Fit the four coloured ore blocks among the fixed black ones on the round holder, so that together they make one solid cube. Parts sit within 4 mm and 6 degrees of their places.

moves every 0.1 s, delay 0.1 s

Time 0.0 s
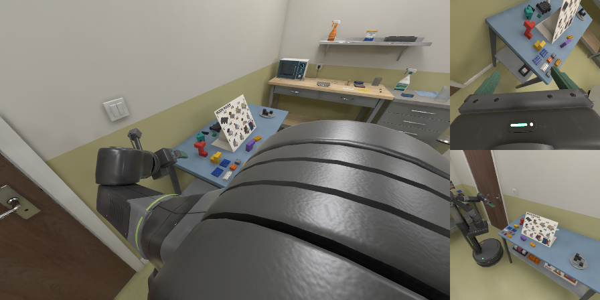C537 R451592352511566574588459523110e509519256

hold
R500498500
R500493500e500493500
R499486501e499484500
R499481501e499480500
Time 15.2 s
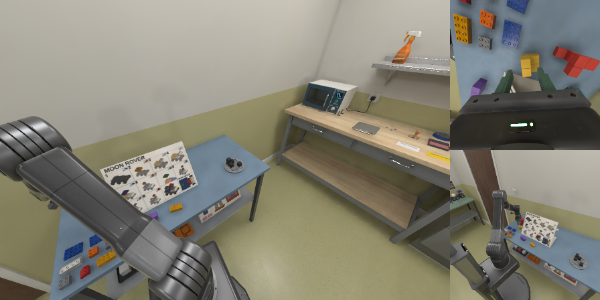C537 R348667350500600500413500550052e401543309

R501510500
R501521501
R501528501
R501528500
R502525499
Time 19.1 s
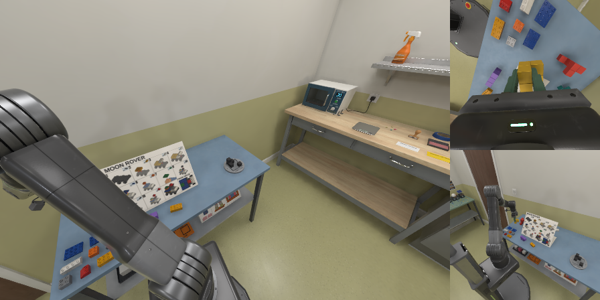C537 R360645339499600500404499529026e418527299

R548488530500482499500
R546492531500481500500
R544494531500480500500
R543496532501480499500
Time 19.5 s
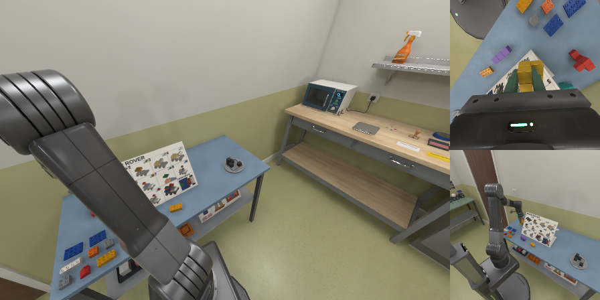C537 R380640352499600499400499502026e431521302

R542497533501480499500
R541497533500480500500
R542498533500480500500
R541500532501479500500
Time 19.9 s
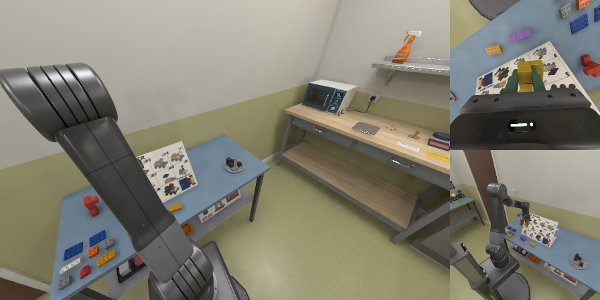C537 R398639366499600499404499471026e439520308

R540501531501479499500
R541502530501479499500
R541502530500478500500
R539501531500478500500
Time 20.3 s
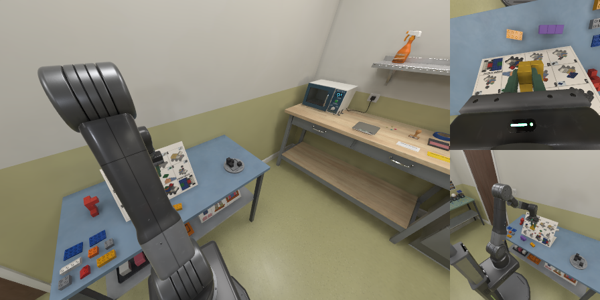C537 R416639380500600499419499442026e444520314

R537500531501478500500
R537501530501478499500
R538502529501478499500
R540503530500478500500
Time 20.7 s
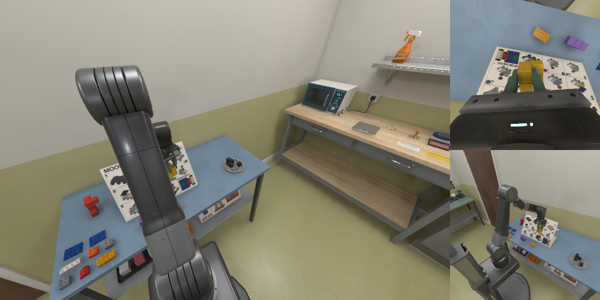C537 R432640393500600499442500418026e449522323

R541503531500478500500
R541503531501478500500
R540504530501478500500
R540504532501478500500
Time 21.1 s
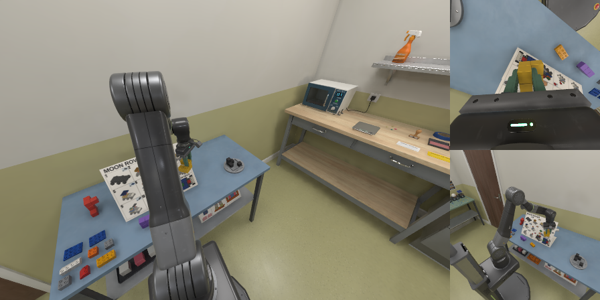C537 R450642407499600499473499404026e455526333

R541506535500478499500
R542507534500479499500
R542508531501479500500
R543509530501479500500
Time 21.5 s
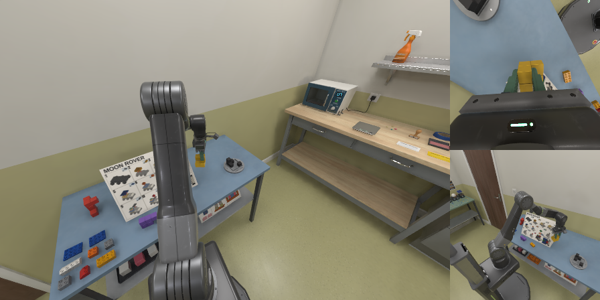C537 R468645422500600499505499400026e462533344

R544512530501480500500
R543515531501481500500
R542518531501482500500
R543519530500483499500
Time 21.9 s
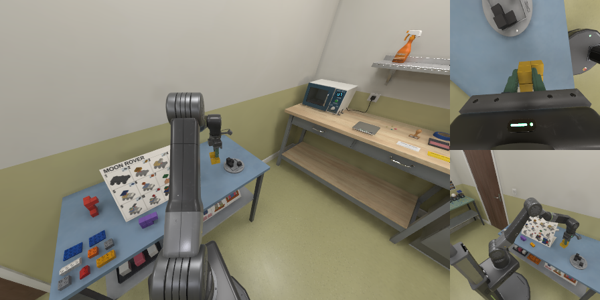C537 R488651436500600500535500406026e471543356

R544519529500484499500
R538518525501487500500
R530516520501491500500
R522512514501494500500
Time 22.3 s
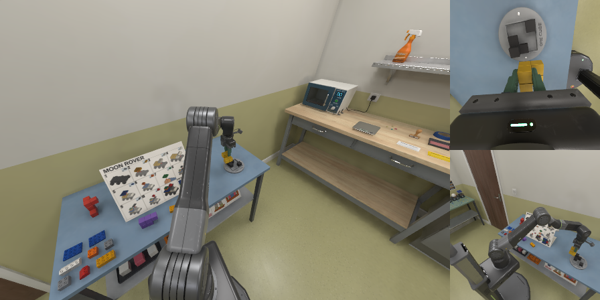C537 R505660448500600499554500416026e480558368

R515508509501495500500
R509506505
R504504502500499499500
R502502500
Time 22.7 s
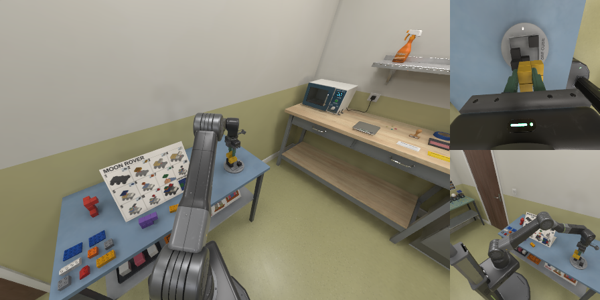C537 R511664453500600500559500420026e484566372

R501500500
hold
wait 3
R499498498
R498498497
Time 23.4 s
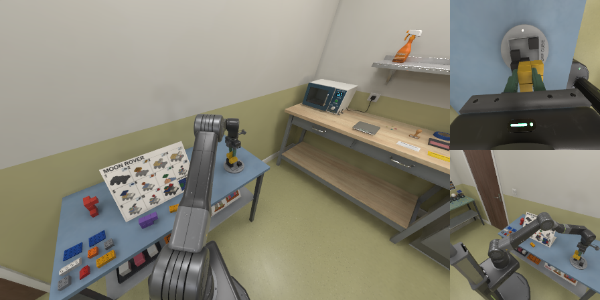C537 R512665453501600500560499420026e485568373

hold
hold
R499499499
hold
R500499499
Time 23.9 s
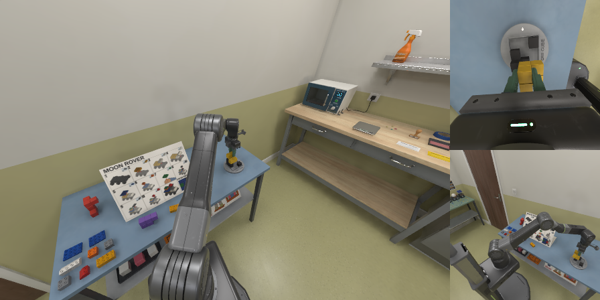C537 R511665453501600500560499420026e484567373

R505499503500499501500
R511501507
R511508506
R506514504501500500500
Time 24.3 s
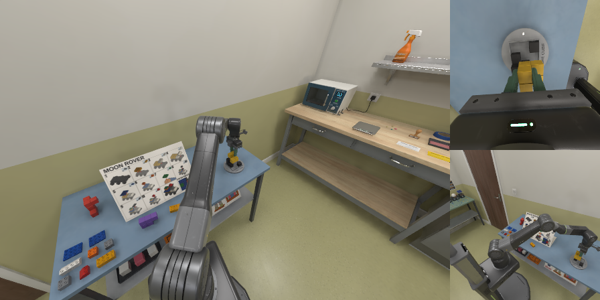C537 R515666455500600499560500420026e486570374

R501516500
R499516498
R499514497
R499512498
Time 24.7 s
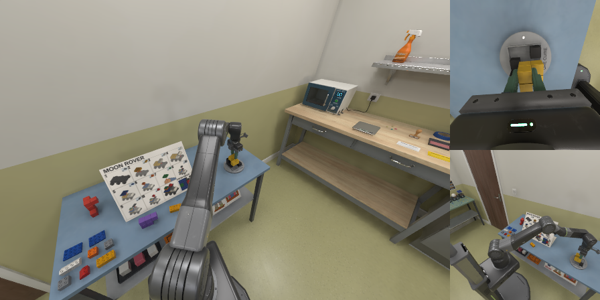C537 R515673455500600500560500420026e487574376

R499513499
R499515500
R498515500
R499511499
